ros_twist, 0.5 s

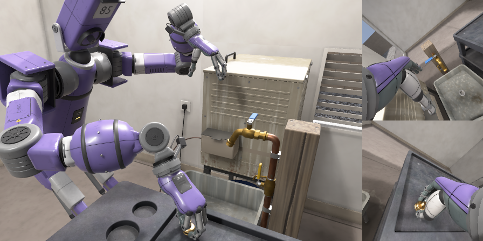R 660 -301 839, 0 0 -100, 94 -35 1, 24, tips 15 24 124, 24 63 126, 6 62 125, -10 41 57. L 508 132 1096, 1 4 -100, -100 0 -1, 96, tips 15 12 123, 21 -106 124, 4 -106 125, -13 -107 122. Camera 858 -732 1296, -42 82 -37, 89 46 1

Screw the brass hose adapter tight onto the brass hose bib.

right_twist: {linear: {x: 0.001, y: 0.001, z: 0.050}, angular: {x: 0.00, y: -0.01, z: 0.00}}
right_gripper: {position: 0.009}
right_thumb: {thumb_x: 0.000, thumb_y: 0.000, thumb_z: 0.000}
right_index: {index_x: 0.000, index_y: 0.000, index_z: 0.000}
right_middle: {middle_x: 0.000, middle_y: 0.000, middle_z: 0.000}
right_ring: {ring_x: 0.000, ring_y: 0.002, ring_z: -0.003}
left_twist: {linear: {x: 0.000, y: 0.000, z: 0.000}, angular: {x: 0.00, y: 0.00, z: 0.00}}
left_gripper: {position: 0.096}
left_thumb: {thumb_x: 0.000, thumb_y: 0.000, thumb_z: 0.000}
left_index: {index_x: 0.000, index_y: 0.000, index_z: 0.000}
left_middle: {middle_x: 0.000, middle_y: 0.000, middle_z: 0.000}
left_ring: {ring_x: 0.000, ring_y: 0.000, ring_z: 0.000}
